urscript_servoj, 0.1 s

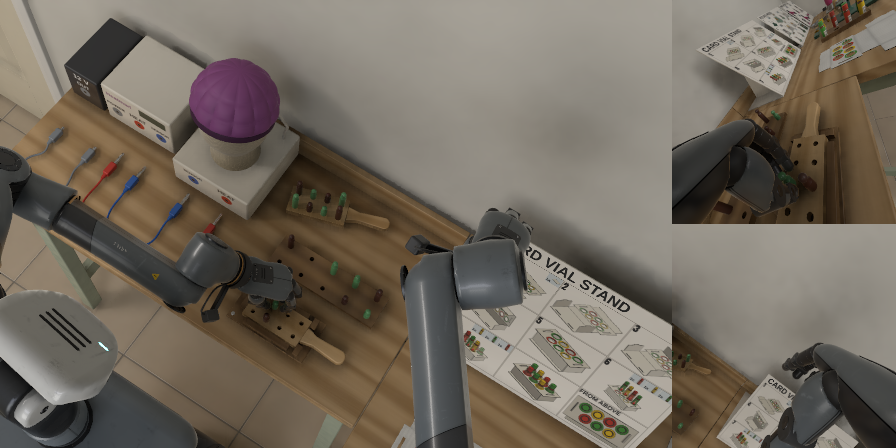R joints 6 126 17 117 110 -61 39, 520 -312 467, 0 0 -100, 100 0 0, 96, tips 17 -13 122, 29 106 123, 6 107 125, -18 107 121. L joints 48 47 -85 119 23 -42 47, 434 -49 44, 3 -7 -100, -57 82 -7, 15, tips 17 -31 124, 25 -63 125, 6 -62 125, -13 -41 65. Torso joints 704. Camera 34 -280 1439, 39 14 -91, 53 -85 9
servoj([0.1130, 2.2019, 0.2973, 2.0488, 1.9271, -1.0730, 0.6807]) # right
rq_move(0) # right
set_thumb([0.017, -0.013, 0.122]) # right
set_index([0.029, 0.106, 0.123]) # right
set_middle([0.006, 0.107, 0.125]) # right
set_ring([-0.018, 0.107, 0.121]) # right
servoj([0.8437, 0.8278, -1.4813, 2.0832, 0.3992, -0.7364, 0.8241]) # left
rq_move(215) # left
set_thumb([0.017, -0.031, 0.124]) # left
set_index([0.025, -0.063, 0.125]) # left
set_middle([0.006, -0.062, 0.125]) # left
set_ring([-0.013, -0.041, 0.065]) # left
set_torso([0.704])

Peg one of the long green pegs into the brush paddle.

servoj([0.1140, 2.2011, 0.2965, 2.0496, 1.9263, -1.0733, 0.6812]) # right
servoj([0.8706, 0.8475, -1.4674, 2.1250, 0.4338, -0.7637, 0.8234]) # left
rq_move(216) # left
set_middle([0.006, -0.063, 0.125]) # left
set_ring([-0.013, -0.041, 0.066]) # left
